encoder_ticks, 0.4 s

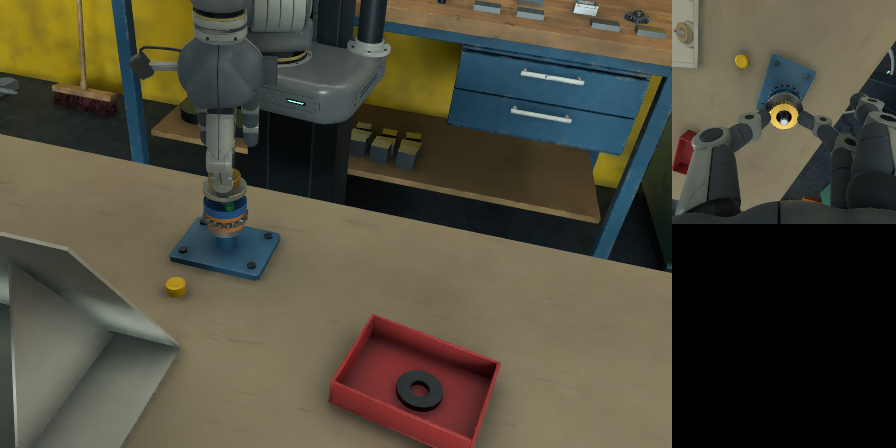R joints -33 14 -18 107 -14 70 149, 528 141 136, 0 0 -100, -91 -41 0, 35, tips 0 -30 175, 30 95 176, 0 28 177, -30 95 176. Torso joints 705. Camera 1144 482 565, -77 -23 -59, -34 94 8
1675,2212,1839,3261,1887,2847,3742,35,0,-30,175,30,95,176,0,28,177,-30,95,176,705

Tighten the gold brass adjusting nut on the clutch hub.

1674,2210,1838,3256,1882,2858,3745,41,0,-34,175,30,94,176,0,31,178,-30,95,176,705
